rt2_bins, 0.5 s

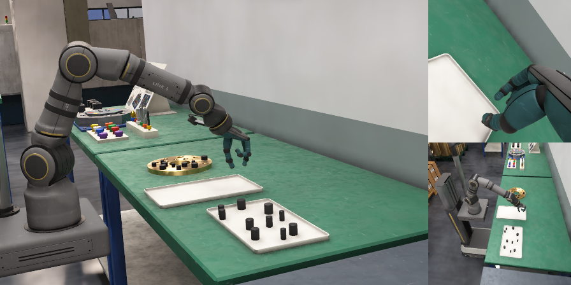R 546 -66 77, 1 1 -100, 99 11 1, 15, tips 13 20 104, 12 59 105, 6 36 62. Base. Camera -62 -1412 441, 37 91 -20, 92 -38 -5

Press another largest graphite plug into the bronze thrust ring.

0 96 46 126 126 130 91 208 128 128 128 128 128 128 128 128 128 128 128 128
